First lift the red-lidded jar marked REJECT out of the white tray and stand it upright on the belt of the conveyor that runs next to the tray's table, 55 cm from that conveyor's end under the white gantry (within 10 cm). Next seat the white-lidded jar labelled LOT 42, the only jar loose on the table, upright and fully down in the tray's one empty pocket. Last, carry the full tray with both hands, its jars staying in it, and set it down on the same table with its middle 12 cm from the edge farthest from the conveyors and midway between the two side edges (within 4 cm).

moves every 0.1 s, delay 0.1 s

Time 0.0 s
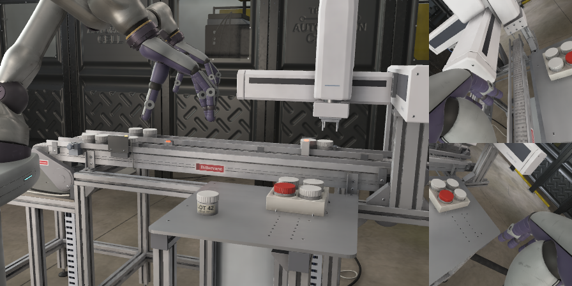C511 R485527463501600500600499509106t516488636i528615637m505616638r482616634 L488522592500600501400500491106t517512636i528385637m506384638r482384634

hold
Lm500501500
Lm500519500r501510502
Lm500542495r504541499
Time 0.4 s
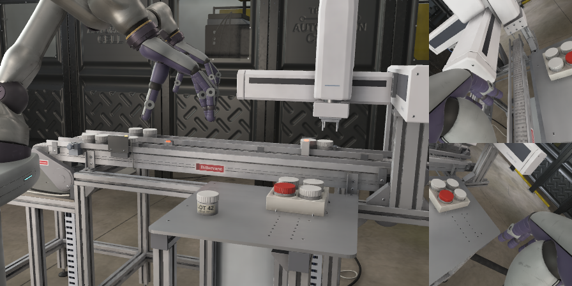C511 R485527463501600500600499509106t516488636i528615637m506616638r482616634 L488522592500600501400500491106t517512636i528385637m506386638r482384634

Lm500563476r506569479
Li500501500m500557461r505567459
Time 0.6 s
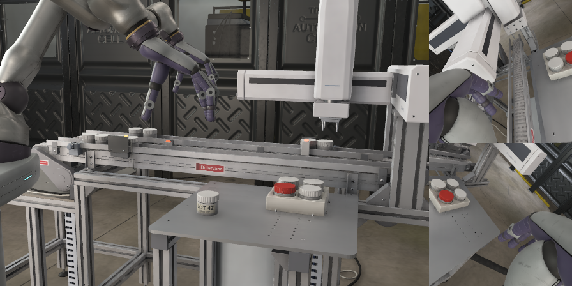C511 R485527463501600500600499509106t516488636i528615637m506616638r482616634 L488522592500600501400500491089t517512636i528385637m506430631r486428631

hold
hold
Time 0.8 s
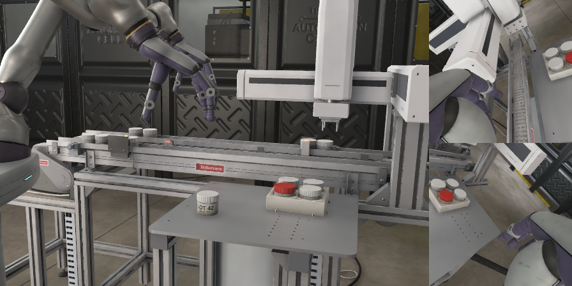C511 R485527463501600500600499509106t516488636i528615637m505616638r482616634 L488522592500600501400500491074t517512636i528386637m506457608r489461606

Lm500503495r500505490
Li500501500r500503492
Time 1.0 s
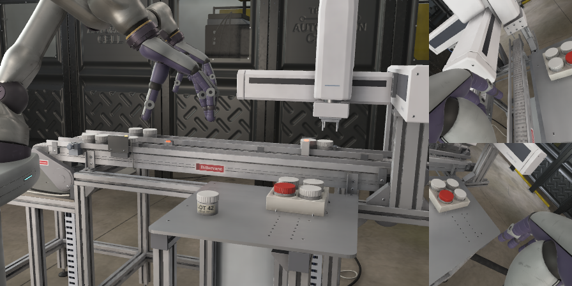C511 R485527463501600500600499509106t516488636i528615637m505616638r482616634 L488522592500600501400500491072t517512636i528386637m505463599r489467595

L507503495499498500500t500494501i499509501
L519506487498496499500t500489501i499514501r500500497
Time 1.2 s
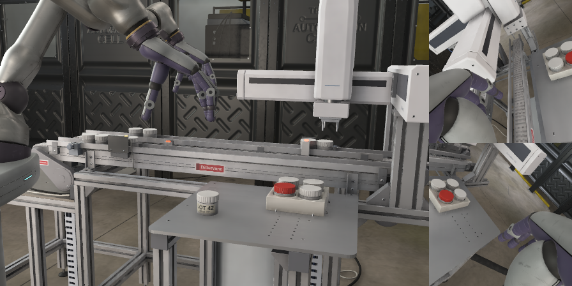C511 R485526463501600500600499509106t516488636i528615637m506616638r482616634 L488522592500600500400500491070t517512636i528387637m505463599r489469590

L529511478496494498500t500487501i499512501
L535514472495492497500t500495500i500505500
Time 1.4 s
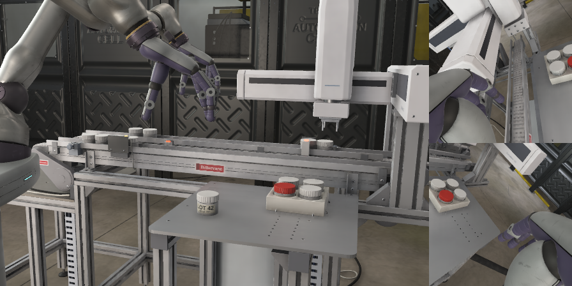C511 R485526463501600500600499509106t516488636i528615637m505616638r482616634 L493524588501600498401500487057t517504637i527397638m506463599r489469588

L538516469495491497500t500496500i500502500
L537517468494492497500t500497500i500503500
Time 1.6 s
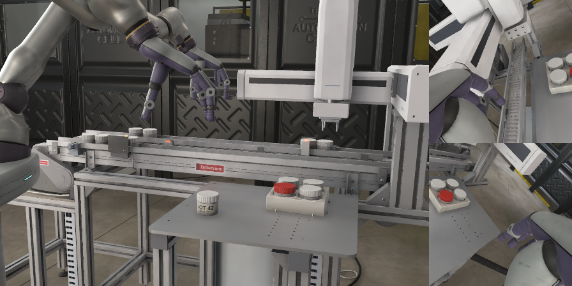C511 R485526463501600500600499509106t516488636i528615637m506616638r482616634 L501528582503600495402502481052t517500637i527400638m505463599r489469588

L536518467494493496500t500489501i499510500m500502496r500501496
L535519466494493496500t500498500i500501500m500501500r500501500
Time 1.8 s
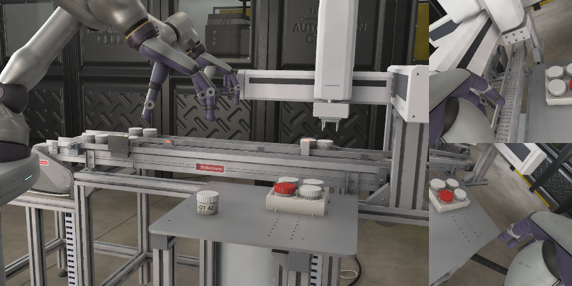C511 R485526463501600500600499509106t516488636i528615637m506616638r482616634 L509531574505599490403502475048t517497637i527403639m506464598r489469588

L533520465494493496500i501497500m500500501r500500501
L532521465494493496500t500504499m500499502
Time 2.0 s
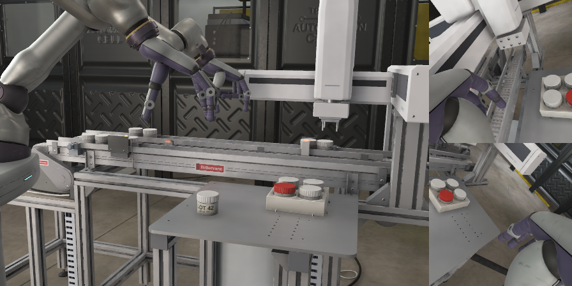C511 R485526463501600500600499509106t516488636i528615637m505616638r482616634 L517536567508599486405504470043t517494637i526405639m505465597r489470587

L532523465493494496500
L531524465493494497500
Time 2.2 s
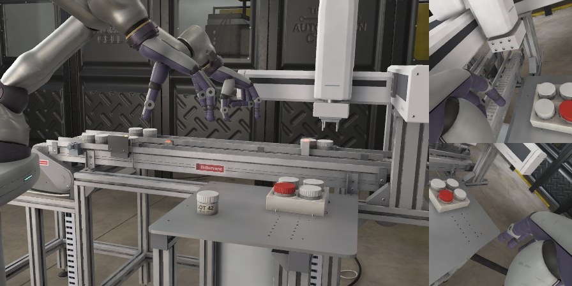C511 R485526463501600500600499509106t516488636i528615637m506616638r482616634 L524540559511598482407504464047t517496637i527402639m506464598r489470588

L529526465494494497500
L529528465494495496500
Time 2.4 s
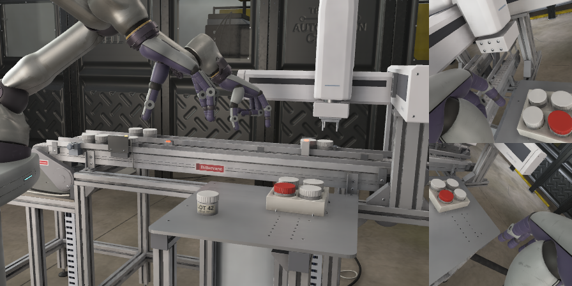C511 R485526463501600500600499509106t516488636i528615637m506616638r482616634 L531546551514596478408504460048t517497637i527402639m506464599r489469588

L528530468494495496500
L527532469494495497500
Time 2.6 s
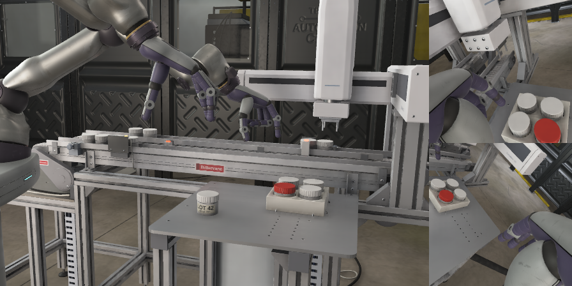C511 R485526463501600500600499509106t516488636i528615637m506616638r482616634 L537552543517595474410504457048t517497637i527402639m505464599r489469588

L527534473494496497500
L526535478495497497500
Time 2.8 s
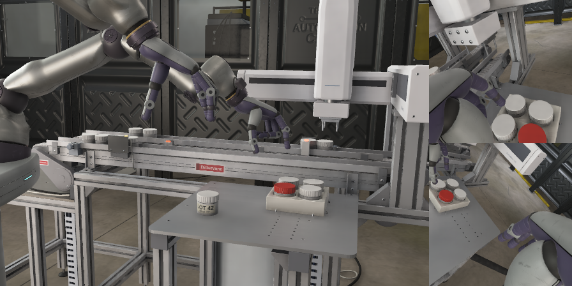C511 R485526463501600500600499509106t516488636i528615637m505616638r482616634 L543559536520594470412504453048t517497637i527402639m505464599r489469588

L522532485496498498500
L517526493
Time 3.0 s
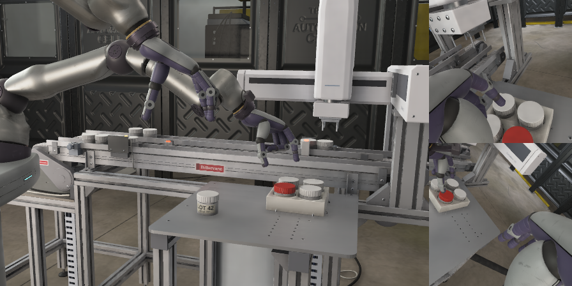C511 R485526463501600500600499509106t516488636i528615637m506616638r482616634 L548567532521592467413503451048t517497637i527402639m505464599r489469588

L511516498499500499500
L504507500
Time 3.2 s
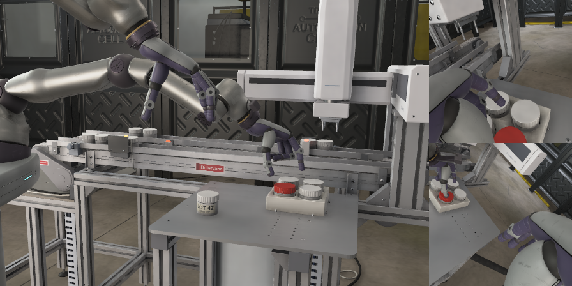C511 R485527463501600500600499509106t516488636i528615637m505616638r482616634 L551572531522592466413503451048t517497637i527402639m506464599r489469588

hold
hold
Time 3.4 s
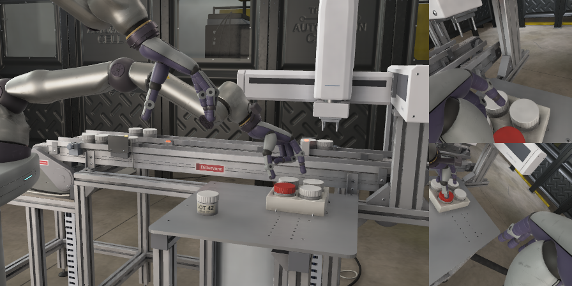C511 R485527463501600500600499509106t516488636i528615637m506616638r482616634 L551573531522591466413503451048t517497637i527402639m505464599r489469588

L500501500
L498506502
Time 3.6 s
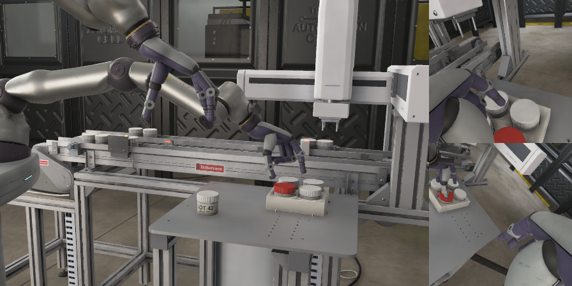C511 R485527463501600500600499509106t516488636i528615637m505616638r482616634 L551573531522591466413503451048t517497637i527402639m506464599r489469588

L496512504
L496517503
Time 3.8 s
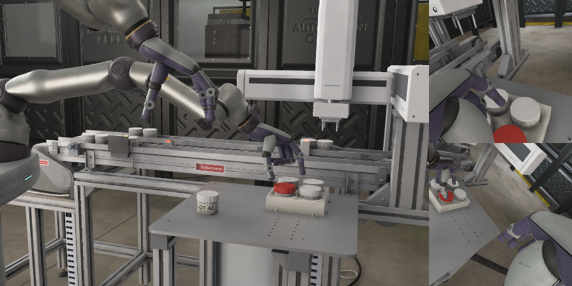C511 R485527463501600500600499509106t516488636i528615637m505616638r482616634 L551576532522591466413503451048t517497637i527402639m505464599r489469588

L497520501
L499519501
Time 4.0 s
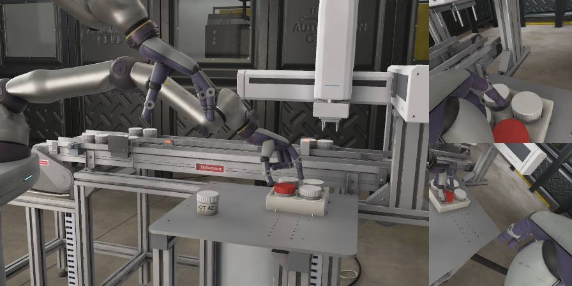C511 R485527463501600500600499509106t516488636i528615637m505616638r482616634 L550579532522591466413503451048t517497637i527402639m505464599r489469588

L500514500
L500507499
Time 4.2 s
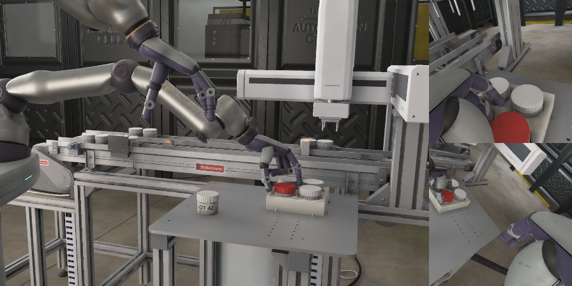C511 R485527463501600500600499509106t516488636i528615637m506616638r482616634 L550583532522591466413503451048t517497637i527402639m505464599r489469588

hold
hold
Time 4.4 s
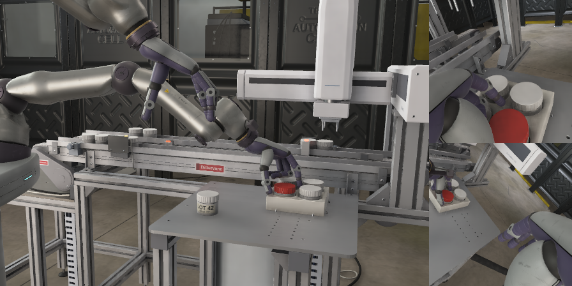C511 R485527463501600500600499509106t516488636i528615637m505616638r482616634 L550584532522591466413503451048t517497637i527402639m505464599r489469588

Lt500496500i500501499
Lt500490500i500507499
Lt500487500i499511500
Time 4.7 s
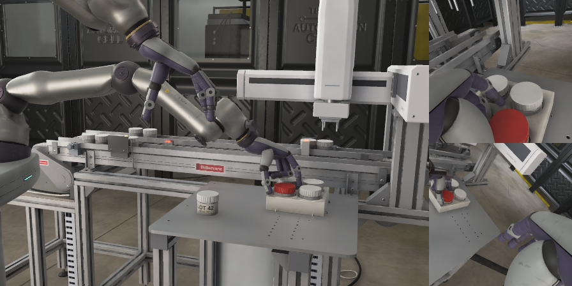C511 R485527463501600500600499509106t516488636i528615637m506616638r482616634 L550584532522591466413503451045t517495637i527403638m505464599r489469588

Lt500488500i499513500
Lt500499500i500502500
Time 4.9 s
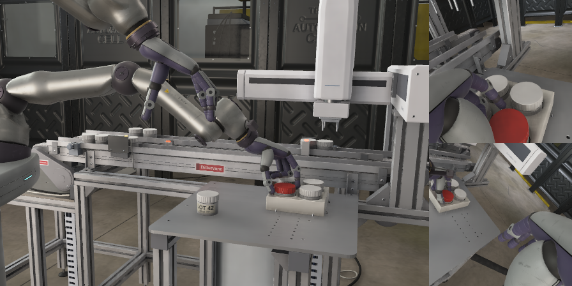C511 R485527463501600500600499509106t516488636i528615637m505616638r482616634 L550584532522591466413503451030t517484637i526413638m505464599r489469588

Lt500494499i499507499m500501498r500500498
Lt501486498i499514498m500502495r500502495
